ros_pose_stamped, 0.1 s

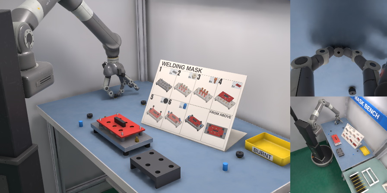R 652 -125 25, 0 0 -100, 80 -60 0, 19, tips 0 -22 175, 30 121 160, 0 20 178, -30 121 160. Base. Camera -993 -842 685, 89 30 -36, 31 -95 -3
pose: {position: {x: 0.6523, y: -0.1254, z: 0.0253}, orientation: {x: 0.894, y: 0.448, z: 0.001, w: 0.001}}
gripper: {position: 0.0193}
thumb: {thumb_x: 0.0000, thumb_y: -0.0224, thumb_z: 0.1754}
index: {index_x: 0.0303, index_y: 0.1210, index_z: 0.1603}
middle: {middle_x: 0.0000, middle_y: 0.0202, middle_z: 0.1775}
ring: {ring_x: -0.0303, ring_y: 0.1210, ring_z: 0.1601}
base: {forward: 0.0000, left: 0.0000, turn_left: 0.000}

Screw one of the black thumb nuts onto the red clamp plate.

pose: {position: {x: 0.6524, y: -0.1254, z: 0.0401}, orientation: {x: 0.892, y: 0.452, z: 0.001, w: 0.001}}
gripper: {position: 0.0036}
thumb: {thumb_x: 0.0000, thumb_y: 0.0049, thumb_z: 0.1628}
index: {index_x: 0.0303, index_y: 0.1130, index_z: 0.1663}
middle: {middle_x: 0.0000, middle_y: -0.0218, middle_z: 0.1545}
ring: {ring_x: -0.0303, ring_y: 0.1129, ring_z: 0.1661}
base: {forward: -0.0001, left: 0.0000, turn_left: 0.000}
